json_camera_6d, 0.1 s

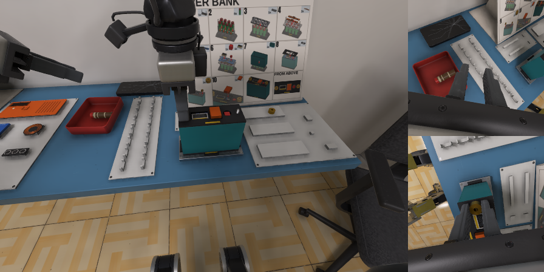R -42 -51 325, 0 67 74, -12 -74 67, 19. L -264 -125 319, 45 3 89, 78 46 -42, 25. Base. Camera 327, 0 -67 -74
{"right": {"position": [-0.042, -0.051, 0.325], "rotation": [-0.993, 0.086, -0.082, -0.119, -0.736, 0.667], "gripper": 0.019}, "left": {"position": [-0.264, -0.125, 0.319], "rotation": [0.424, -0.887, -0.183, 0.785, 0.460, -0.415], "gripper": 0.025}, "base": [0.000, 0.000, 0.000]}

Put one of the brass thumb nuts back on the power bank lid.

{"right": {"position": [-0.041, -0.051, 0.326], "rotation": [-0.993, 0.091, -0.073, -0.116, -0.735, 0.668], "gripper": 0.000}, "left": {"position": [-0.264, -0.125, 0.319], "rotation": [0.424, -0.887, -0.182, 0.785, 0.460, -0.415], "gripper": 0.025}, "base": [0.000, 0.000, 0.000]}
